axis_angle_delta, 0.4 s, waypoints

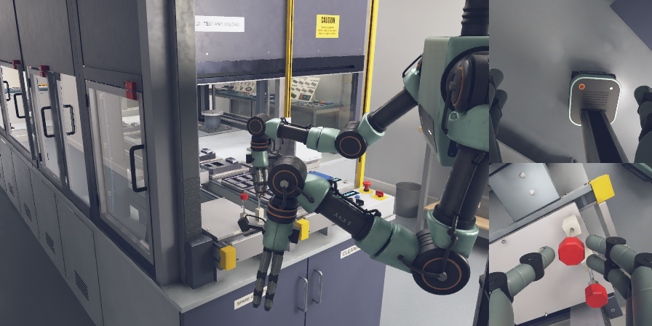R 596 -376 280, 0 0 -100, -51 86 0, 31, tips 0 -25 145, 12 23 146, -12 24 147. L 428 231 310, 13 1 -99, 2 -100 0, 126, tips 0 75 145, 12 -74 147, -12 -74 147. Base. Camera 278 989 798, 25 -92 -29, -97 -26 0

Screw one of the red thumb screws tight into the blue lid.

right position: 0.0 0.0 0.0; gripper: 1.6; thumb: 0.0 0.8 0.0; index: 0.0 -0.8 0.0; middle: 0.0 -0.9 -0.1
left position: 0.0 0.0 0.0; rotation: -0.24 -0.97 -0.01 0.1
base: 0.0 0.0 0.0
